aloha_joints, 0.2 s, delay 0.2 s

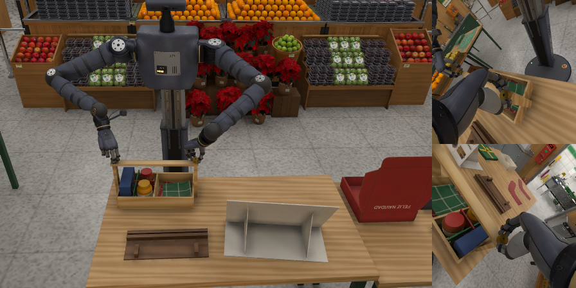R joints 44 66 -71 122 40 -48 39, 453 -221 220, -1 0 -100, 89 45 -1, 19, tips 15 29 124, 24 62 125, 6 65 126, -10 42 56, -22 42 51. L joints 79 41 -104 88 122 -66 -95, 449 147 219, 1 0 -100, 64 77 0, 18, tips 16 -30 124, 23 -62 124, 7 -65 125, -10 -43 56, -22 -42 51. Torso joints 936. Base. Camera 1832 192 1231, -83 3 -56, 2 100 2
[1.381, 0.709, -1.821, 1.542, 2.122, -1.159, -1.660, 0.19, 0.016, -0.030, 0.124, 0.023, -0.062, 0.124, 0.007, -0.065, 0.125, -0.010, -0.043, 0.056, -0.022, -0.042, 0.051, 0.764, 1.157, -1.238, 2.122, 0.700, -0.839, 0.675, 0.20, 0.015, 0.029, 0.124, 0.024, 0.062, 0.125, 0.006, 0.065, 0.126, -0.010, 0.042, 0.056, -0.022, 0.042, 0.051, 0.936, 0.000, 0.000, 0.000]

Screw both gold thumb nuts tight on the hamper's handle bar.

[1.413, 0.461, -1.860, 1.373, 2.024, -1.577, -2.236, 0.04, 0.014, -0.056, 0.114, 0.022, -0.055, 0.122, 0.006, -0.051, 0.119, -0.010, -0.043, 0.056, -0.021, -0.041, 0.051, 0.616, 0.918, -1.093, 2.193, 0.307, -1.544, 1.485, 0.05, 0.017, 0.048, 0.118, 0.022, 0.052, 0.122, 0.005, 0.053, 0.121, -0.011, 0.043, 0.056, -0.021, 0.042, 0.051, 0.934, 0.000, 0.000, 0.000]
